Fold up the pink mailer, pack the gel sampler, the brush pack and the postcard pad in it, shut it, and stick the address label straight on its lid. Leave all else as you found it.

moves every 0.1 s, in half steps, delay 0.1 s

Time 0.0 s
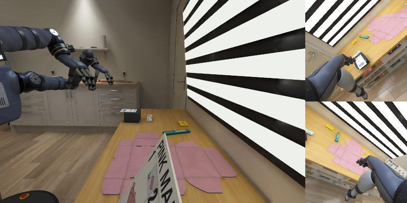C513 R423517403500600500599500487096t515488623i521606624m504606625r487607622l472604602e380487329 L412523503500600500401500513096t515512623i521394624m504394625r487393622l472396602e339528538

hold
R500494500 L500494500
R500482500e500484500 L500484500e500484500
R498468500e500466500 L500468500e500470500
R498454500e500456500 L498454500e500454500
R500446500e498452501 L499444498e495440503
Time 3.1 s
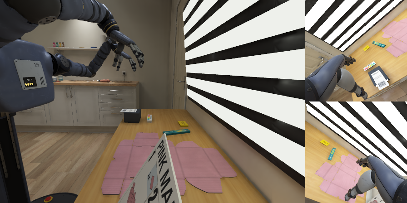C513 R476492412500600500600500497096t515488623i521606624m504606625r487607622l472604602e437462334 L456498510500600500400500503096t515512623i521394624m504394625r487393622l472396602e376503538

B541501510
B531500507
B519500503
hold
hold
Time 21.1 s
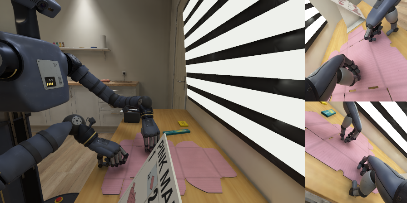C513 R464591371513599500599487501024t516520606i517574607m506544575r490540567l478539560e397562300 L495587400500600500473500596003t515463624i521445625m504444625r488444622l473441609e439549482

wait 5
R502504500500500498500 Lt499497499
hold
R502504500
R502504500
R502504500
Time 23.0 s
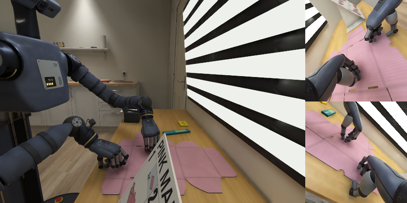C513 R464592371514599500599486501024t516520606i517574607m506544575r490540567l478539560e396562300 L495587400500600500473500596003t515462624i521444625m504444625r488444622l473441609e439549482

R506502500
R508504499
R508504499 Li501499500
R508502499
R510502499t501501500 L500510500
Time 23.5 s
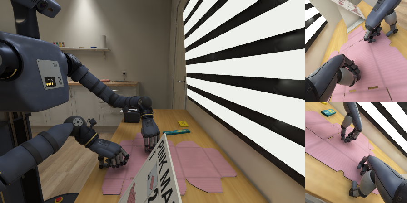C513 R465592371514599500599486501025t516519607i517574607m506544575r490540567l478539560e397562300 L495588400500600500473500596001t515461624i521445625m504444625r488444622l473441609e439549482

Lt500499500i500499501
hold
L500512500t501501501
Rt501502499
Lt501501501
R504500500 Lt501502501i500497501
R504496500t501502499
R506492502 Lt501503500
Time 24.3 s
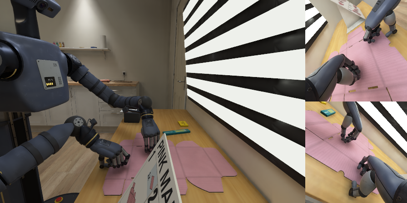C513 R466592371514599500599486501025t517519607i517574607m506544575r490540567l478539560e397562300 L495587400501600500473501596000t514460624i521445625m504444625r488444622l473441609e439549482

R506488502t501503499 L498512502t501504500
R506486502 Lt502504500
R506486502 L498510502t502504501
R506486502t500501499 Lt501503501i500496500
R504486500t499499500 L498512502
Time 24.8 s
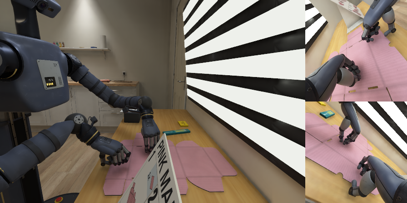C513 R467589371514599500599486501022t518521606i517574607m506544575r490540567l478539560e398562301 L495588400501600499473501596002t516462624i521445625m504444625r488444622l473441609e438549482

R504486500t499498501
R506486500 Li500498501
R506488502 Lt500498500i500501500
R506492502 Lt501491497i500505498m500502499
R504494500 Lt501485494i500508497m500504498
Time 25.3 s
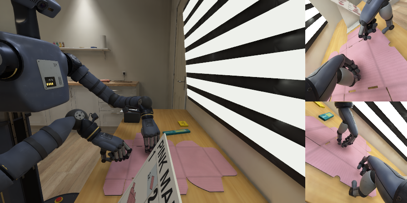C513 R468585372514599500599486501024t517520607i517574607m506544575r490540567l478539560e401562301 L495588400500600499473501596002t515461624i521443625m504444625r488444622l473441609e439549482

Lt501487496i500506498m500503499
Lt499506502i500498501m500498501
Li500497502
Lt500507502
R506498502 L501498508t500507502i500497502
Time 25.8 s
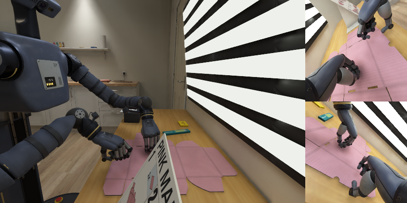C513 R468584371514599500599486501024t517520607i517574607m506544575r490540567l478539560e401562301 L495588400500600499473501596000t515457623i521446624m504446624r488444622l473441609e438549482

R516490503500500502500 L506476522500498502500t500507502i500496502m499498501
R526482504500500504500 L513456535500494500500t500504501m500499500
R531478506500500506500 L515448543502492500500t501500500i500500499
R531480510500500506500 L516460551502492502500t500498500i500501499
R533486512498500506500 L520476559500492502500
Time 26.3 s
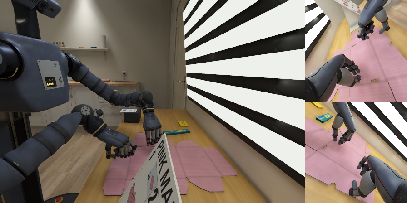C513 R474581372511599501599489501024t517520607i517574607m506544575r490540567l478539560e408562305 L498579408500600500469500595005t515464625i521443626m504444625r488444622l473441609e439545488

R537492511498500506500 L523486567500492500500
R539498513500498504500 L525490572500490500500
R539500515500498504500e533494518 L528492576500488500500
R539500517500500504500 L528492580500490500500
R538500519500500504500 L530492584500490500500
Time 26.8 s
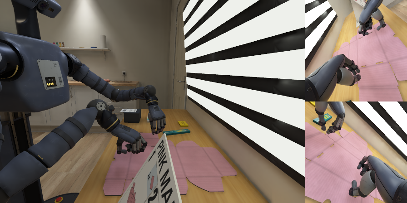C513 R483579376506600500600494502024t517520607i517574607m506544575r490540567l478539560e416561310 L504576424500600500461500592003t515462625i521444625m504444625r488444622l473441609e437543496

R538502521500498506500 L532496586500490500500
R538502521 L532498584500490500500
R536504521500500504500 L530498582502490500500
R530504522500500504500 L530496578502492500500
R527504518 L527498570500494500500
